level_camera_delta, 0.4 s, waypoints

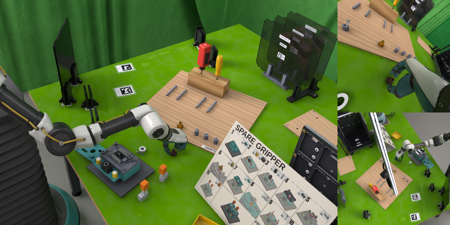R 50 1058 994, 0 100 0, 80 0 61, 29, tips 15 26 124, 24 69 125, 6 70 125, -10 42 58, -22 41 53. Base. Camera 1088, 2 66 75, 100 -3 0

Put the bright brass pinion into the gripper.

R500500500500500500504t500497500i500501500m500501499r501497506l501498506 B500500500
